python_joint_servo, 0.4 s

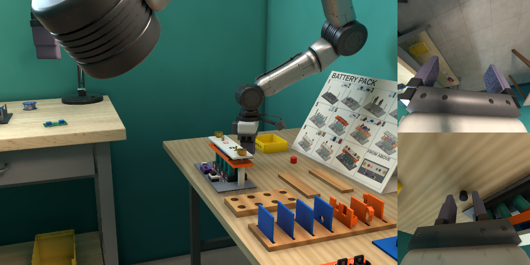R joints -28 36 -16 99 25 -63 21, 187 -364 46, 0 0 -100, 0 100 0, 34. L joints 38 35 -43 117 56 -115 57, 442 193 394, 0 0 -100, 0 100 0, 94. Torso joints 583. Base. Camera 56 836 439, 22 -94 -26, -97 -23 -1
right.servo_j([-0.482, 0.629, -0.271, 1.735, 0.440, -1.094, 0.361])
right.gripper.move(0.034)
left.servo_j([0.670, 0.613, -0.752, 2.048, 0.983, -2.008, 0.997])
left.gripper.move(0.094)
torso.move(0.583)
base.move(0.000, 0.000, 0.000)

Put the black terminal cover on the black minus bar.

right.servo_j([-0.444, 0.603, -0.295, 1.637, 0.439, -1.040, 0.324])
right.gripper.move(0.009)
